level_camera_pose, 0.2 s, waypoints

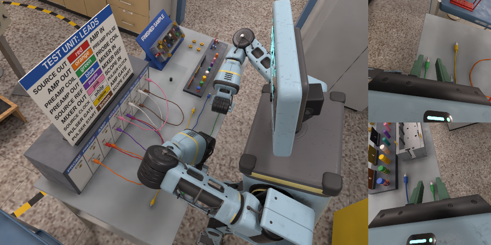R 305 971 800, 28 69 66, 92 0 -39, 32. L 103 973 336, -29 69 -66, -91 0 40, 32. Base. Camera 1895, 9 82 56, 99 -10 0
R576743450528569566592500461032 L526743334471569434409500540032 B500500500

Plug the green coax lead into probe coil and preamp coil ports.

R577750450528569567592500462032 L525750334470569434409500542031
